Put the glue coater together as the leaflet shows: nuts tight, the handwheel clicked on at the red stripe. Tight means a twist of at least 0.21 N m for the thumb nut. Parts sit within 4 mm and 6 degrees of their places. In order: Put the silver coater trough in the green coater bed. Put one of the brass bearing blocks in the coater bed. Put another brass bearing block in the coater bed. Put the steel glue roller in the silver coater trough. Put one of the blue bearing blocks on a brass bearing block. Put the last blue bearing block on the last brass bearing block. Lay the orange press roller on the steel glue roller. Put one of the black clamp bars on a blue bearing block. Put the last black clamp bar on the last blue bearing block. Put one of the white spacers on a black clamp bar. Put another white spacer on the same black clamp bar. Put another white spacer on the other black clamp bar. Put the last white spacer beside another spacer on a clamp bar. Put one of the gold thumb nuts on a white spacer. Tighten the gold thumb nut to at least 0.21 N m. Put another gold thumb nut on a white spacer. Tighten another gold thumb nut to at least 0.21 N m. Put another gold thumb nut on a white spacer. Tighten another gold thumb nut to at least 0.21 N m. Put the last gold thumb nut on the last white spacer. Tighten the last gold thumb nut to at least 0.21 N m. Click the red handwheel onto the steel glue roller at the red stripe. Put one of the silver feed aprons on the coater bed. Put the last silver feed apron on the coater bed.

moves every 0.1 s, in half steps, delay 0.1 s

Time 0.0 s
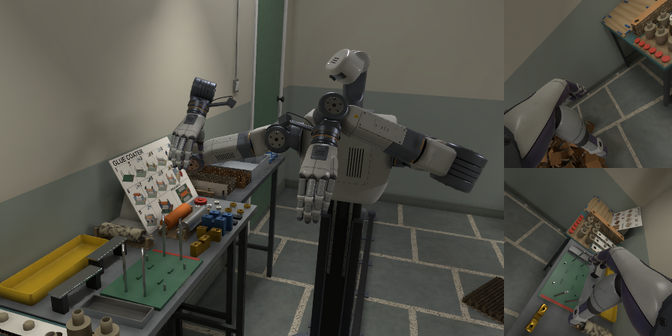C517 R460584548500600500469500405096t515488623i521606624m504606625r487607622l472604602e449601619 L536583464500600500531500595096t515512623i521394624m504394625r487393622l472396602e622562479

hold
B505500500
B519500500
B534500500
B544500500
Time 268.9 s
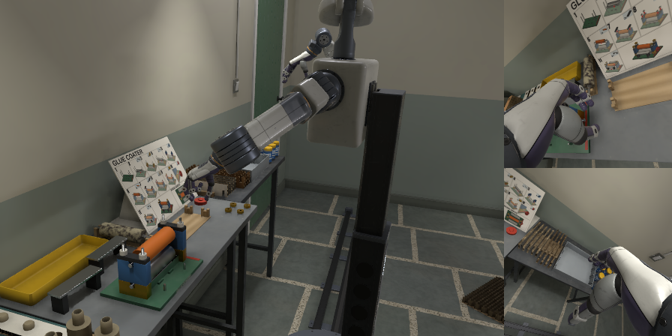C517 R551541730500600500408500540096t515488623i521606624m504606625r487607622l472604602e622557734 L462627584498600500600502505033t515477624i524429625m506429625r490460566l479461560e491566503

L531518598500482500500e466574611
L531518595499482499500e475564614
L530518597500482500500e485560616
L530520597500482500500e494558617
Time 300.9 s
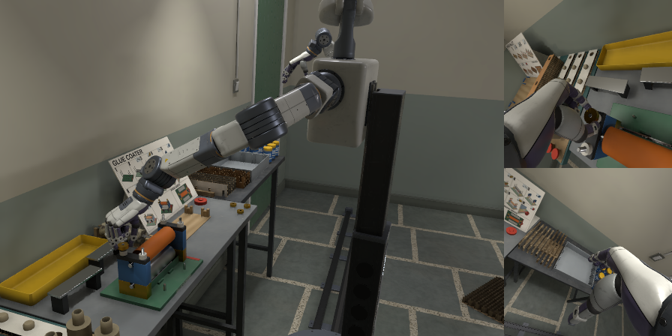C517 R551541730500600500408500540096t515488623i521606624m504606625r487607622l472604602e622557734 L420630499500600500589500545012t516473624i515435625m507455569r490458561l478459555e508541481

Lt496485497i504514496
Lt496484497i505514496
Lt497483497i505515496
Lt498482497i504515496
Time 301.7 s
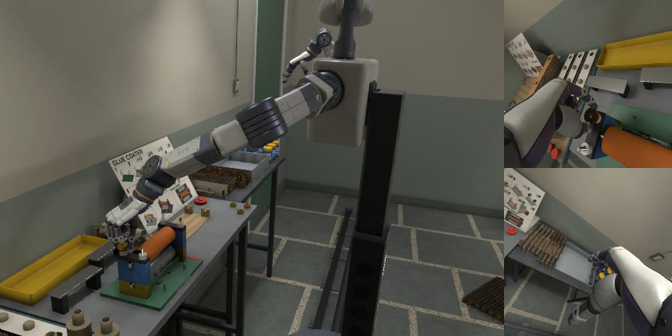C517 R551541730500600500408500540096t515488623i521606624m504606625r487607622l472604602e622557734 L420629499500600500589500545005t502468625i529441625m506455569r490458561l478459555e508541481

Lt496501500i504498500
Lt500503499i501496499
Lt507507500i494493500
Lt514508500i487492500
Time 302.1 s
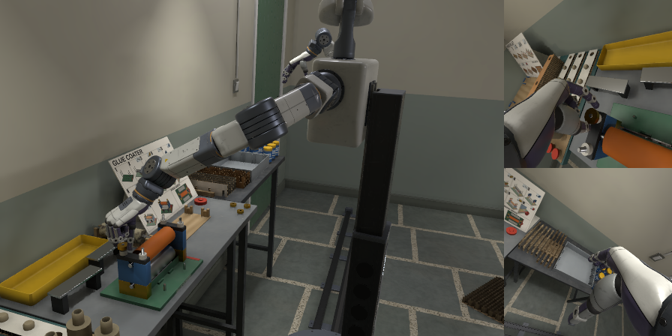C517 R551541730500600500408500540096t515488623i521606624m504606625r487607622l472604602e622557734 L419630499500600500589500545007t499469624i532438625m506455569r490458561l478459555e508541481

Lt516507500i484494500
Lt512501499i489499499
Lt506493498i496507499
Lt502487498i501513498
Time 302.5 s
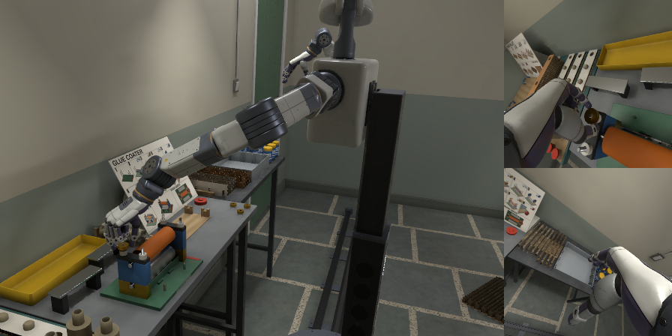C517 R551541730500600500408500540096t515488623i521606624m504606625r487607622l472604602e622557734 L420630499500600500589500545017t516475624i515431625m506455569r490458561l478459555e508541481

Lt501485497i502515497
Lt498486497
Lt497486496
Lt496486497i503514496
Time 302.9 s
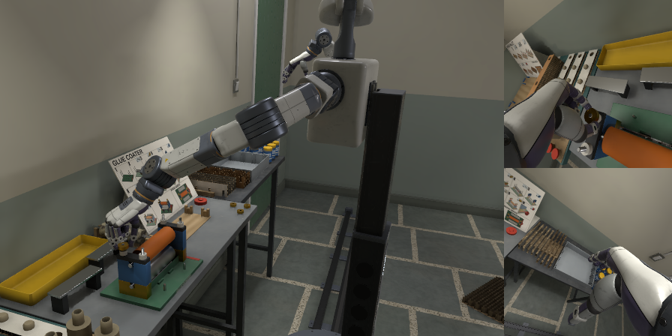C517 R551541730500600500408500540096t515488623i521606624m504606625r487607622l472604602e622557734 L419630499500600500589500545013t515473624i516435625m507455569r490458561l478459555e508541481

Lt496485497i505514496
Lt496483497i506515496
Lt497482497
Lt498482497i502516496
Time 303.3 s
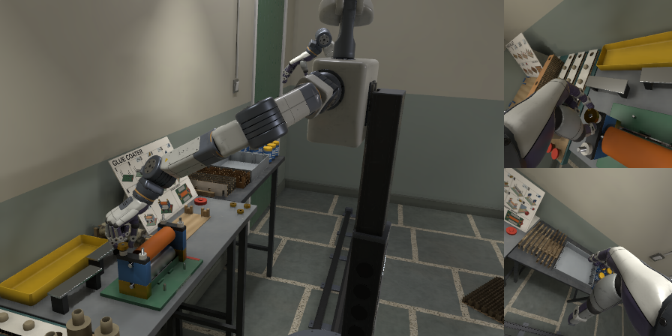C517 R551541730500600500408500540096t515488623i521606624m504606625r487607622l472604602e622557734 L420629499500600500589500545010t508471625i524437625m506455569r490458561l478459555e508541481

Lt500482497i500516496
Lt502482497
L499502499t496498499i504501499
Lt495500500i505498500
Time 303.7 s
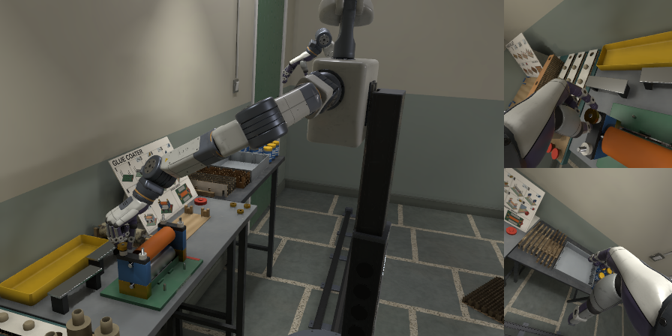C517 R551541730500600500408500540096t515488623i521606624m504606625r487607622l472604602e622557734 L420629499500600500589500545004t501467624i529441625m506455569r490458561l478459555e508541481

Lt497502500i503497500
Lt504506500i497494500
Lt512508500i489492500
Lt516508500i484493500
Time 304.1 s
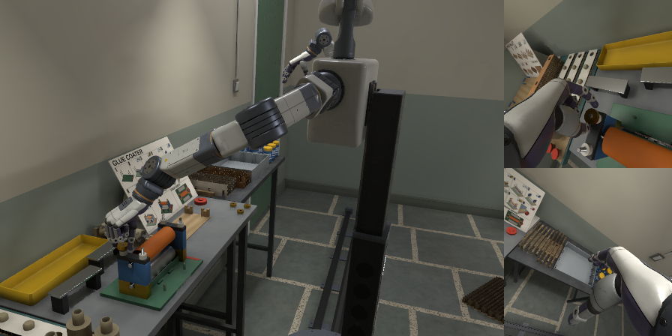C517 R551541730500600500408500540096t515488623i521606624m504606625r487607622l472604602e622557734 L419630499500600500589500545013t503473625i527434625m506455569r490458561l478459555e508541481

Lt514503500i487497500
Lt508496499i493504499
Lt503489498i499511498
Lt502484497i502515497
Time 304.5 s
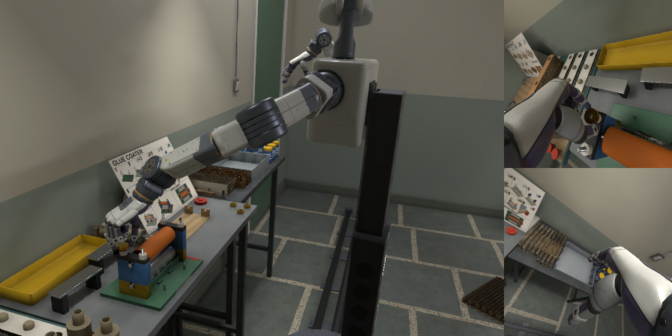C517 R551541730500600500408500540096t515488623i521606624m504606625r487607622l472604602e622557734 L419630499500600500589500545014t516474624i515434625m507455569r490458561l478459555e508541481

Lt498485497i502514497
Li503514496
Lt497486496
Lt497485496i505514496
Lt496484496
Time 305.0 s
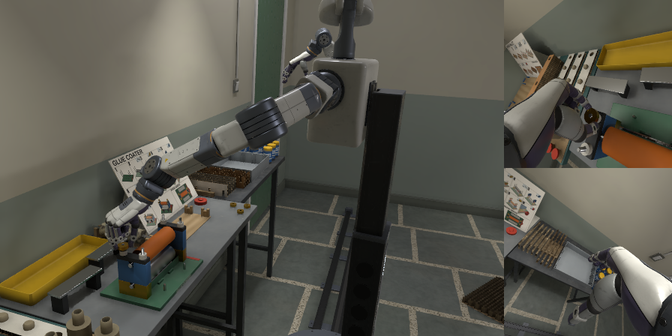C517 R551541730500600500408500540096t515488623i521606624m504606625r487607622l472604602e622557734 L419630499500600500589500545013t514473624i517435625m507455569r490458561l478459555e508541481

Lt497482497i505515496
Lt498482497i503516496
Lt500481497
Lt502481497i499516495
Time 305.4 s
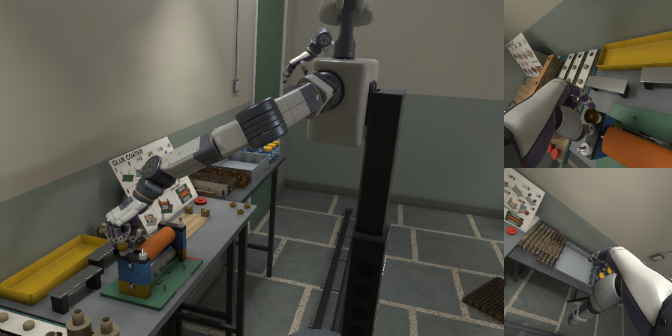C517 R551541730500600500408500540096t515488623i521606624m504606625r487607622l472604602e622557734 L420630499500600500589500545009t505471625i526438626m506455569r490458561l478459555e508541481

Lt496496499i503503499
Lt495498500i505500500
Lt496500500i504498500
Lt501504500i500495500
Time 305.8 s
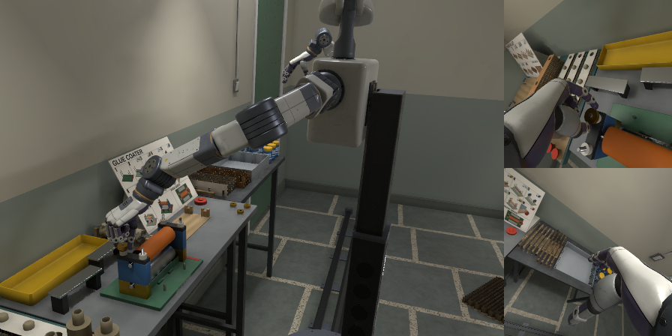C517 R551541730500600500408500540096t515488623i521606624m504606625r487607622l472604602e622557734 L419630499500600500589500545005t498468624i531440625m506455569r490458561l478459555e508541481

Lt509507500i492492500
Lt515508500i485492500
Lt517506500i485495500
Lt511500499i491501499
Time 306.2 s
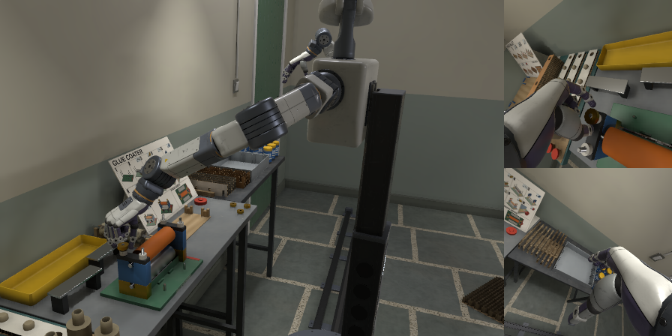C517 R551541730500600500408500540096t515488623i521606624m504606625r487607622l472604602e622557734 L419630499500600500589500545017t510475625i521431625m506455569r490458561l478459555e508541481

Lt505492498i497509498
Lt501485497i501515497
Lt498485497i502515497
Lt497485497
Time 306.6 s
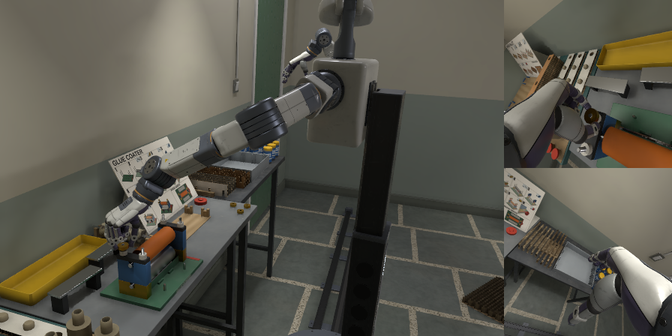C517 R551541730500600500408500540096t515488623i521606624m504606625r487607622l472604602e622557734 L419630499500600500589500545014t516474624i515434625m507455569r490458561l478459555e508541481

Li503514496
Lt497485496i504514496
Lt496484496i505515496
Lt496483497i505515496
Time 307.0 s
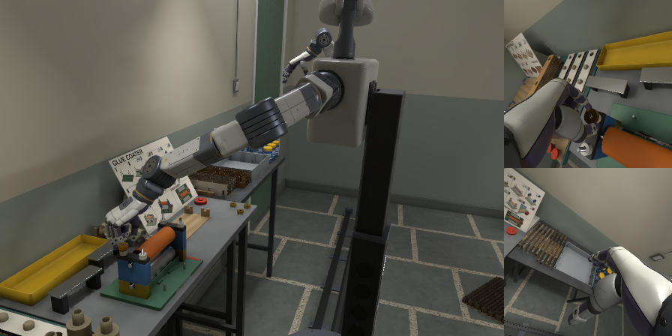C517 R551541730500600500408500540096t515488623i521606624m504606625r487607622l472604602e622557734 L419630499500600500589500545013t513473624i518435625m507455569r490458561l478459555e508541481

Lt497482497i504516496
Lt499481497i502516496
Lt501481497i499516496
Lt496495500i503503500
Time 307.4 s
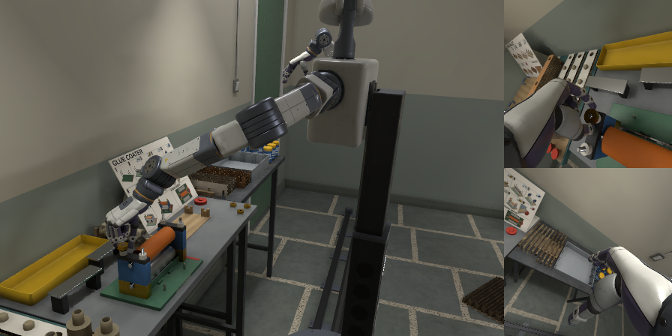C517 R551541731500600500408500540096t515488623i521606624m504606625r487607622l472604602e622557734 L419630500500600500589500545007t504470625i528440626m506455569r490458561l478459555e508541481

Lt496497500i503500500
Lt495500499i504498499
Lt498501499i501497499
Lt505505500i495493500
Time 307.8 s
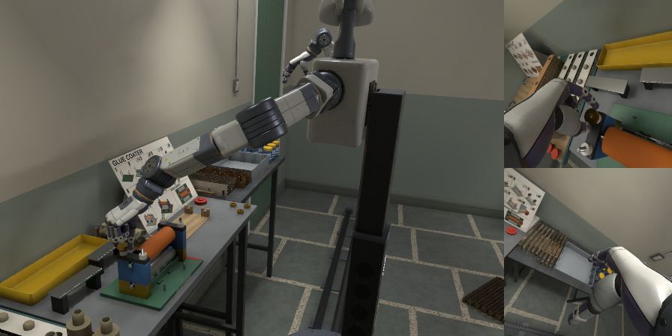C517 R551541730500600500408500540096t515488623i521606624m504606625r487607622l472604602e622557734 L419630499500600500589500545006t498469624i532439625m506455569r490458561l478459555e508541481

Lt513508500i488492500
Lt517507500i484493500
Lt513503500i488498500
Lt507495499i495506499
